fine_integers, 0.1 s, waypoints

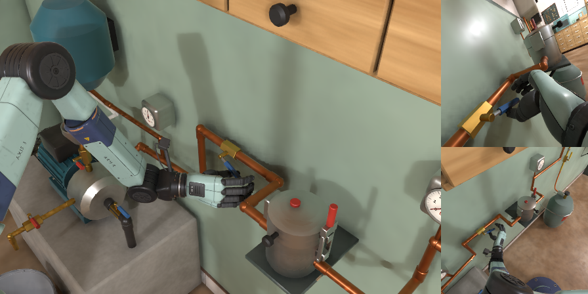R 434 -468 817, 53 -81 -26, -74 -59 31, 42, tips 14 17 124, 21 74 125, 4 74 125, -12 75 122, -28 77 109. Camera -339 -462 1572, 76 5 -65, 4 -100 -2
43445,-46766,81708,19280,-6554,12291,4183,1422,1735,12399,2085,7387,12498,409,7448,12505,-1227,7496,12162,-2757,7670,10942

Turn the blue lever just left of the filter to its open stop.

42848,-47217,83352,18996,-5996,12010,2683,1549,2243,12328,2082,7407,12501,410,7480,12560,-1222,7478,12159,-2754,7713,10935
